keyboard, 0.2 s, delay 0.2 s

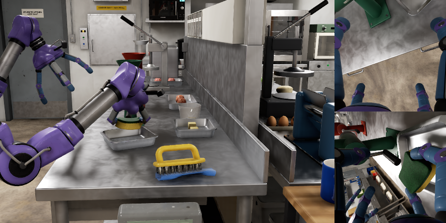R -146 280 1300, -11 52 85, -65 61 -45, 113, tips 0 -67 179, 66 0 179, -1 66 179, -67 0 179. L -411 217 1444, 49 85 16, 39 -5 -92, 195, tips 0 110 179, 110 0 179, 0 -110 179, -110 0 179. Camera 1308, 0 22 98, 100 0 0

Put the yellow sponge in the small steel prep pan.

R> f15 w11 k1 x3 index 0 -1 0
